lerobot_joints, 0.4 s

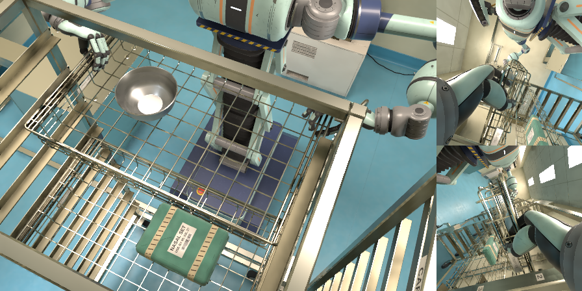R joints 11 59 19 120 -58 79 104, 421 -285 1220, 51 44 -74, -25 90 36, 1, tips 15 39 123, 20 57 121, 5 53 125, -13 57 122. L joints 80 105 -79 119 -13 66 59, 361 330 1223, 48 -57 -67, 32 83 -46, 25, tips 15 -35 125, 21 -92 125, 4 -58 125, -12 -61 122. Torso joints 512. Camera 938 327 2044, -45 -21 -87, -42 91 0
{"right_j1.pos": 11.2, "right_j2.pos": 59.0, "right_j3.pos": 19.2, "right_j4.pos": 120.1, "right_j5.pos": -57.9, "right_j6.pos": 78.7, "right_j7.pos": 103.8, "right_grip.pos": 1, "right_thumb_x.pos": 14.8, "right_thumb_y.pos": 39.2, "right_thumb_z.pos": 122.6, "right_index_x.pos": 20.4, "right_index_y.pos": 57.3, "right_index_z.pos": 120.7, "right_middle_x.pos": 5.2, "right_middle_y.pos": 52.6, "right_middle_z.pos": 124.8, "right_ring_x.pos": -12.5, "right_ring_y.pos": 57.1, "right_ring_z.pos": 121.6, "left_j1.pos": 79.6, "left_j2.pos": 105.4, "left_j3.pos": -78.6, "left_j4.pos": 118.5, "left_j5.pos": -13.1, "left_j6.pos": 65.9, "left_j7.pos": 58.8, "left_grip.pos": 26, "left_thumb_x.pos": 15.1, "left_thumb_y.pos": -35.3, "left_thumb_z.pos": 124.6, "left_index_x.pos": 20.8, "left_index_y.pos": -92.1, "left_index_z.pos": 125.0, "left_middle_x.pos": 4.2, "left_middle_y.pos": -57.9, "left_middle_z.pos": 125.0, "left_ring_x.pos": -12.4, "left_ring_y.pos": -61.0, "left_ring_z.pos": 121.7, "t1.pos": 511.7}

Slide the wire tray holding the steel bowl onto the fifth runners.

{"right_j1.pos": -2.0, "right_j2.pos": 52.6, "right_j3.pos": 38.3, "right_j4.pos": 131.2, "right_j5.pos": -54.3, "right_j6.pos": 84.0, "right_j7.pos": 109.1, "right_grip.pos": 0, "right_thumb_x.pos": 20.6, "right_thumb_y.pos": 74.4, "right_thumb_z.pos": 101.2, "right_index_x.pos": 20.2, "right_index_y.pos": 51.7, "right_index_z.pos": 119.7, "right_middle_x.pos": 5.0, "right_middle_y.pos": 38.2, "right_middle_z.pos": 115.8, "right_ring_x.pos": -11.6, "right_ring_y.pos": 53.2, "right_ring_z.pos": 119.7, "left_j1.pos": 80.7, "left_j2.pos": 117.7, "left_j3.pos": -81.0, "left_j4.pos": 126.2, "left_j5.pos": -11.0, "left_j6.pos": 70.3, "left_j7.pos": 55.5, "left_grip.pos": 5, "left_thumb_x.pos": 16.0, "left_thumb_y.pos": -41.4, "left_thumb_z.pos": 122.7, "left_index_x.pos": 20.8, "left_index_y.pos": -86.1, "left_index_z.pos": 126.0, "left_middle_x.pos": 4.2, "left_middle_y.pos": -55.9, "left_middle_z.pos": 125.0, "left_ring_x.pos": -12.4, "left_ring_y.pos": -69.0, "left_ring_z.pos": 121.7, "t1.pos": 511.4}
